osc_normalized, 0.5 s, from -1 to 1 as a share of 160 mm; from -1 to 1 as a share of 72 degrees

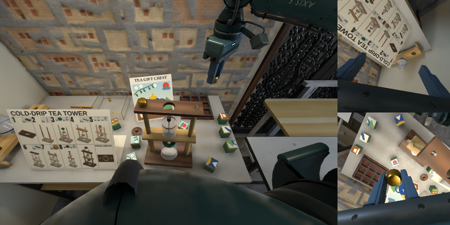R 420 -254 418, 0 0 -100, -53 85 0, 29. L 385 398 415, 43 19 -88, -42 91 -1, 107. Base. Head -15 48. Camera 105 -20 654, 65 -17 -74, -26 -97 0

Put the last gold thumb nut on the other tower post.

[-0.267, 0.335, 0.041, -0.002, -0.001, 0.228, 0.68, 0.000, 0.000, 0.000, 0.000, 0.000, 0.000, -0.95, 0.000, 0.000, 0.000, 0.000, 0.000]
